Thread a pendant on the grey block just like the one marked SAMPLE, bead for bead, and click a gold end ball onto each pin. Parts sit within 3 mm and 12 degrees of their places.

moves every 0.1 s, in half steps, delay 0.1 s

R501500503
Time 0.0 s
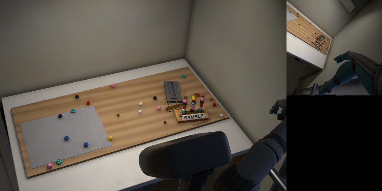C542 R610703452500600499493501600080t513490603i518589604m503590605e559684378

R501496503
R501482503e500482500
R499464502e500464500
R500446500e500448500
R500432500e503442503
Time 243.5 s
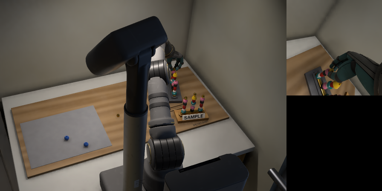C542 R541757586499600499587502549014t512527604i520554605m505554605e515693495

R500422487t500490500
R498406472500498500500t500494501
R492416435500494500500
R487440400501488498500
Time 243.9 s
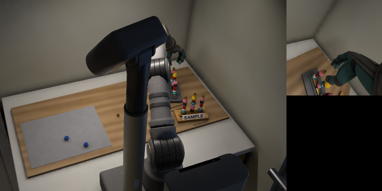C542 R541745583499600499587501550033t512517604i520562605m505562605e515686490

R483480371500486500500
R481512355500484500500
R477538347499484502500
R475550343499484502500
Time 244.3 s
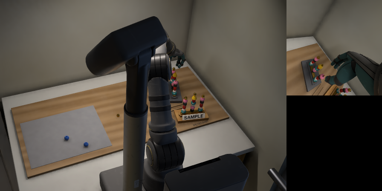C542 R538743563500600500582500557033t512516605i520562605m505562605e513670472

R474558342499484502500
R474564347499482502500
R476582362497482500500
R480600381497482500500
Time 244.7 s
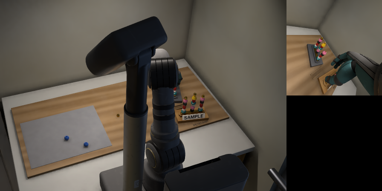C542 R534752540499600501577500564033t512516605i520562605m505562605e517663455

R484618413497484500500
R489626441499488502500
R494616464499492502500e462522557
R497596479
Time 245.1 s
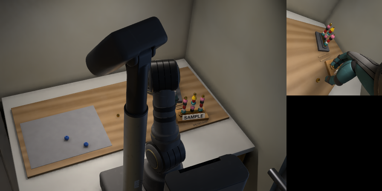C542 R532770529500600500572500569033t512516605i520562605m505562605e514664457

R498562487
hold
hold
hold
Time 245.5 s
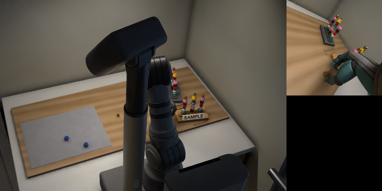C542 R532778527499600500571501570033t512516605i520562605m505562605e511666463

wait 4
R500500503
R502500504
hold
hold
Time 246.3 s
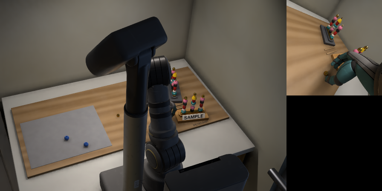C542 R532778527499600500571501570033t512516605i520562605m505562605e511666463

hold
hold
R499522502t500507500i500495500m501495500
R496540502t500513500i500490501m501490501
R496544502t500513500i500489501m500489501
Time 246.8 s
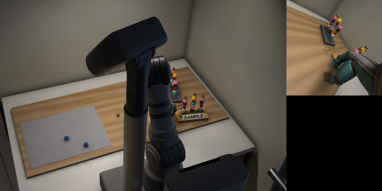C542 R532780527499600500571501570024t512522605i520558606m506558605e510668465

R497534500t500505500i500494500m500493500
Rt500502499i500496499
Rt501505499i500495499m500497499
Rt501507498i500495499m500496499
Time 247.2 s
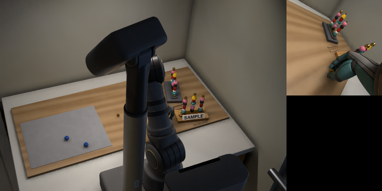C542 R532784527499600500572501570010t512528604i520550605m506551605e507670468

Rt501507498
Rt501507498
hold
hold
Rt501510497i499496499m499496498
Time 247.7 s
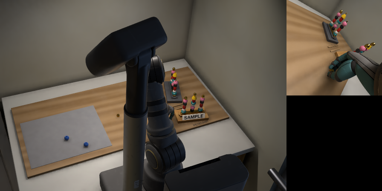C542 R532784527499600500571501570007t513530604i520548605m506550605e507670468

R500500503
R500482503
R500460506t500509497m500495498
R503424515500504500500t500506498i500498499m500496498
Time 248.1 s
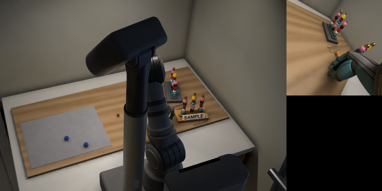C542 R531782528499600500571501570005t513531604i520547605m505550605e508669466

R506398526500508500500t499504499m500496499
R511386546500512500500
R517386564499516502500i499499500
R524398586497520500500
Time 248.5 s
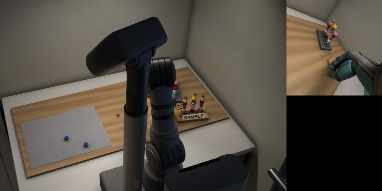C542 R533767533499600501575500566006t513530604i520547605m505550605e515664458

R530414604497520500500m500497499
R534428618497522500500t499504499m501498499
R536436625500520500500t499503499
R535446626500520500500i500499500
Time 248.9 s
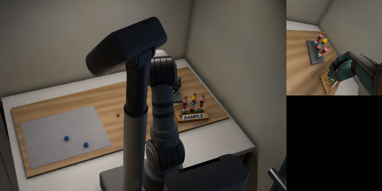C542 R538754550499600499582501557006t512530604i519548605m506550606e515667466

R533460619502518501500
R528484594502514501500
R520506566t500503499i500500499
R513514537m499498499
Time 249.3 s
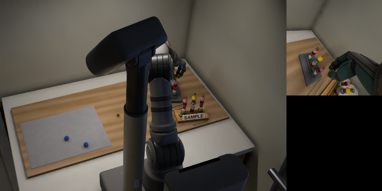C542 R542750565499600499587502550007t512530604i520548605m506550605e515674478

R506512518501502498500t500502499
Rt500504499m500497499
Rt500506498i500498500m500496498
R500500500t500508498i500497500m500495498
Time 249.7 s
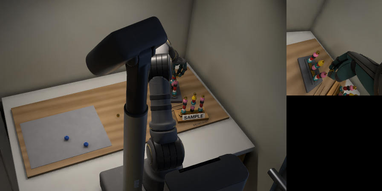C542 R543752568499600499587501549006t512530604i520548605m505550605e514676480

hold
hold
Rt500506498i499499499m500496498
Rt500504499m500497499
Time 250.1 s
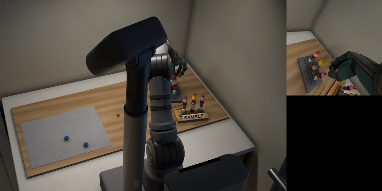C542 R543752568499600500587501549005t512531604i520547605m505550605e514676480

R501498498t500503499i499500500
hold
hold
Rt500503499
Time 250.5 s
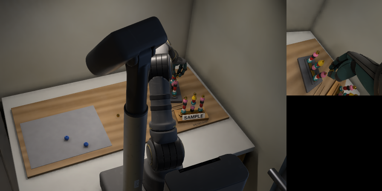C542 R543751567499600500587501549006t512530604i519548605m506551605e514676480

R500500500i500499499
hold
hold
R493510502t500505499
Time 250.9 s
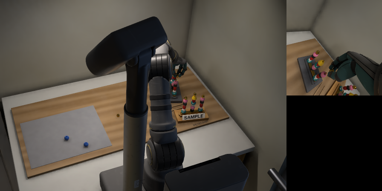C542 R543751567499600500587501549007t512530604i520548605m506550605e514676479

R488518505m500496498
R490522505t500506498i500499500
R499520504
R507514501
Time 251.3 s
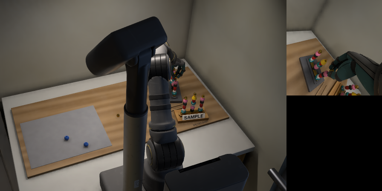C542 R542754568499600500587501549006t512530604i520548605m506550605e514677481

R510512501t500504499
R510510501t500505499
R507510501
R503510500
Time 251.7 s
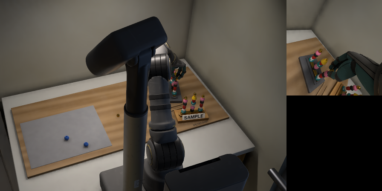C542 R543756568499600500587501549006t512530604i520548605m506550605e514677481

R499512502
R499512502t500504499m499497499
R499512502
hold
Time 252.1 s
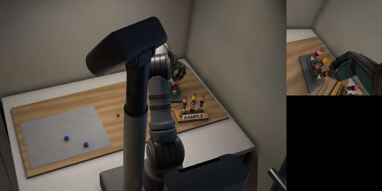C542 R543758568499600500587501549006t512530604i520547605m505550605e514678482

hold
R500502500m500496499
R499498502
R500494503
R500492503m500497499
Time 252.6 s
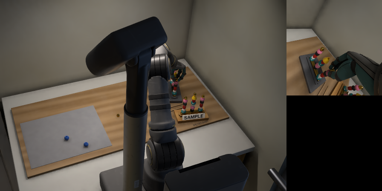C542 R543758568499600500587501549006t512530604i520547605m505550605e513678482

R502492501i500501500
Rt500503499m500498499
hold
hold
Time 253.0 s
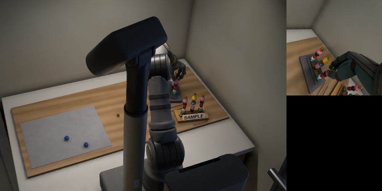C542 R543757568499600500587501549007t513530604i520548605m505550605e514678482

Rt499504499i500499500m500496498
Rt499505498i500498500
R500500500
R500502500m500496498
R500504500
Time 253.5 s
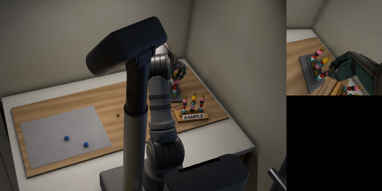C542 R543757568499600500587501549006t513530604i520547605m505550605e514678482

R500504500t499506498m500495498
R500504500
Rt500507498
hold
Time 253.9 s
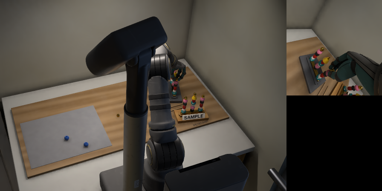C542 R543758568499600500587501549005t512530604i520547605m505550605e513678482

hold
R500498500t500505499m500496499
Rt500501500m500499500
R500496500t500499500i500501500m500501500
Rt500499500i500502500
Rt500498500i500503500m500502500
R502492501t500498500i500503500m500502500
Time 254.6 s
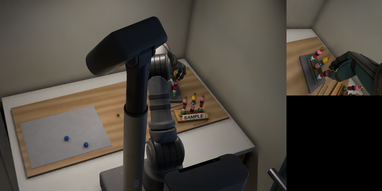C542 R543758568499600500587501549009t513529604i520549605m505552605e513678482

R500474500t500494500i500507500m500506500
R498454499t500489500i500512500m500511500
R488440492500496500500i500511500m500508500
R473440485500492500500t500493500
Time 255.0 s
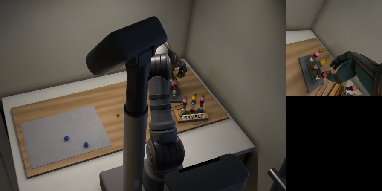C542 R543752568499600500587501549028t512520605i520559605m505561605e514676480

R445466469500480500500
R415496455500468500500
R393528441500456500500
R378548434500452500500
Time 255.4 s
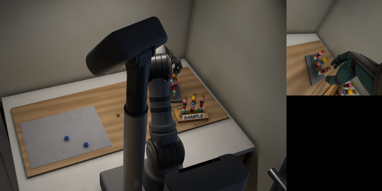C542 R532749562499600500579500561032t512517604i520562605m505562605e513671472

R374558433500448500500
R374562433499448502500
R374564435499448502500
R377566435499448502500
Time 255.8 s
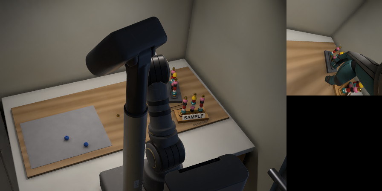C542 R513758552500600500560500580032t512517604i520562605m505562605e509668465

R375568437499448502500
R375568437499448502500
R377568435500448500500e462508492
R384564436500452500500
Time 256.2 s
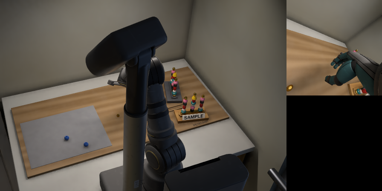C542 R494769543500600500536500593032t512517604i520562605m505562605e504668463

R409558447500462500500
R439550461499472502500
R468534479
hold
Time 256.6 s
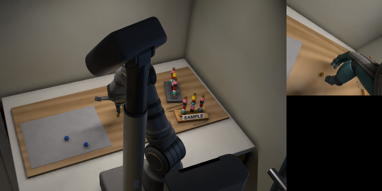C542 R482777536500600500519500598032t512517604i520562605m505562605e499670463

hold
R500502500
hold
hold
R499522502t500504500i500498500m500497500
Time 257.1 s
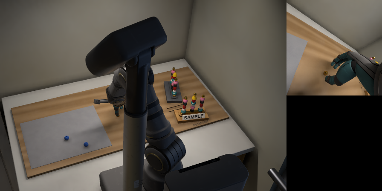C542 R481778536500600500518500598032t512517604i520562605m505562605e498671463

R499540502t500509500i500492500m500491500
R499546502t500513500i500489500m500488500
R499534502i500489500m500494500
R500518500t500504500i500495500m500494500
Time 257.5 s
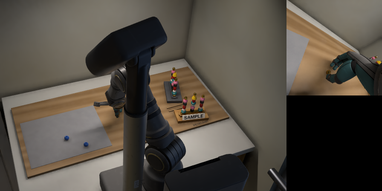C542 R481783536500600500518500598014t512526605i520554605m505553606e493674464

R502508501i500499500m500498500
Rt501505498i499498499m500495498
Rt501507498
hold
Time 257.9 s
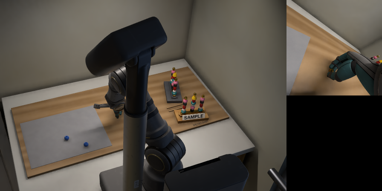C542 R481784536499600500518500598008t513529604i520550605m505549605e492674465

hold
hold
Rt501510497i500496499m500496499
R502500501t501515495i499493498m499493498
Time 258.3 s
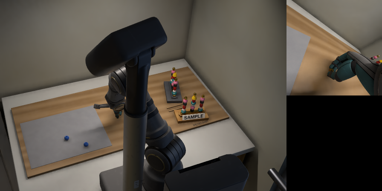C542 R481784536499600500518500598006t513530604i519549605m506549605e492674465

R505484504
R512464510500504500500t501513495
R538446527500514500500t500510496i499494498
R565434544500526500500t500508497i500496499m500495498
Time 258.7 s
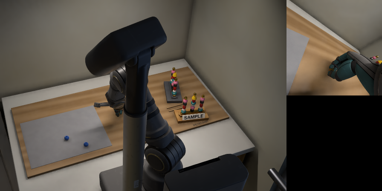C542 R482780537499600500520500598004t513532604i520549605m505548605e496672464

R587432561500536500500t500507498m501496498
R600432571498542499500t500507498
R607434575498546499500t500506498m500497498
R611434576500546500500t500505498i499498499m500497499
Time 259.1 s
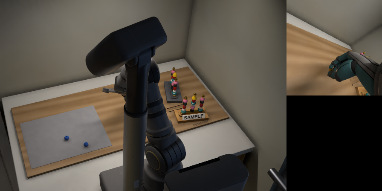C542 R496770547500600500539500592005t513530604i520549605m506548605e504670466

R613434574500546500500t500505499m500498499
R616434574500546500500t500504499
R616436577500546500500t500506498
R617436578500546500500m499497499
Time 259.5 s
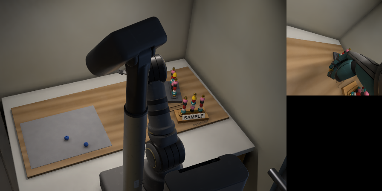C542 R514760558499600500561501580006t513530604i520549605m506549605e509670470

R616436577500546500500
R614434576500546500500t500506498i499497499m500496498
R611442573500544500500t500507498i499496499
R607452569500542500500t500508498m500495498
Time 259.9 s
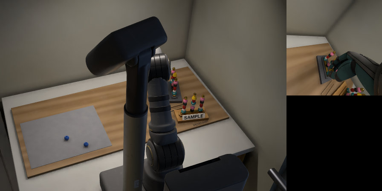C542 R531751569499600499578501562006t513530604i520549605m506548605e513675478

R586470557500532500500
R563486543501524498500
R536496525t501507498m500497499
Rt500506498i500497499
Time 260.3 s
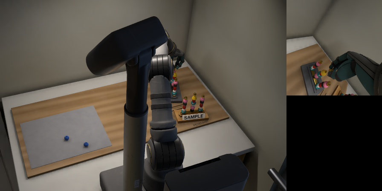C542 R542747577499600499587501550005t513530604i520549605m505548605e516681486

Rt500504498i500498499m500498499
Rt500503499
Ri500499499
Rt500506499i499498500m500497499
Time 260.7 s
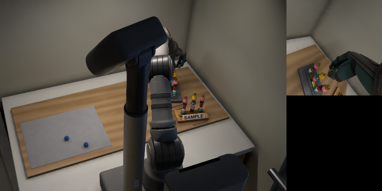C542 R543747577500600500587500549006t512530604i520549605m505548605e516682486

Rt501509497i499497499m500496498
R497498497i499496499
R494498495499500502500t501507498
Rt500505499i500497499m500497499
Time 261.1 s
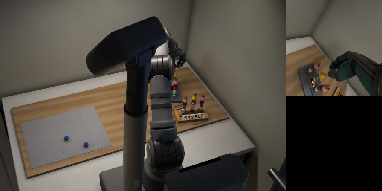C542 R543747577500600500587500549005t513531604i520549605m506548605e516681486

R495500496
Rt500506498
Rt500505498i499498499
Rt500504499i499499500m499498499
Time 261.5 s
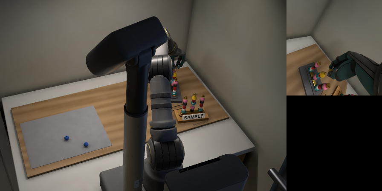C542 R542747577499600499587501549006t513530604i520549605m506548605e516681486

Rt500503499
R500500500t501505499i499498500
R496510502i500497499
R493520502498500499500
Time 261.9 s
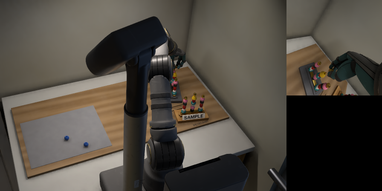C542 R542747577499600499587501549006t513530604i520549605m505548605e516681486

R495526503t500504499i500498499
R500522503t500503499
R506518500t500502499m500499499
R508512499
